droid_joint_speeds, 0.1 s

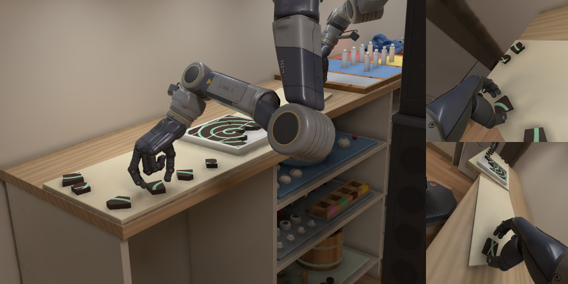R joints 47 69 -9 2 41 -93 -128, 484 -503 44, 1 1 -100, 24 97 1, 48, tips 15 16 125, 23 78 126, 6 78 125, -10 40 66, -21 39 59. L joints -59 -31 55 114 -12 -86 77, 333 383 41, 0 1 -100, -39 -92 -1, 42, tips 15 -18 124, 24 -75 125, 7 -75 125, -10 -40 66, -22 -39 59. Torso joints 695. Base. Camera -543 1140 532, 64 -69 -34, -74 -67 -4

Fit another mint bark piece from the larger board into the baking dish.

[0.00, 0.00, 0.00, -0.01, 0.00, 0.00, 0.00, 0.50, 0.000, 0.000, 0.000, 0.000, 0.000, 0.000, 0.000, 0.000, 0.000, 0.000, 0.000, 0.000, 0.000, 0.000, 0.000, 0.00, 0.02, -0.03, -0.09, -0.03, 0.07, 0.04, 0.56, 0.000, 0.000, 0.000, 0.000, 0.000, 0.000, 0.000, 0.000, 0.000, 0.000, 0.000, 0.000, 0.000, 0.000, 0.000, 0.000, 0.000, 0.000, 0.00]
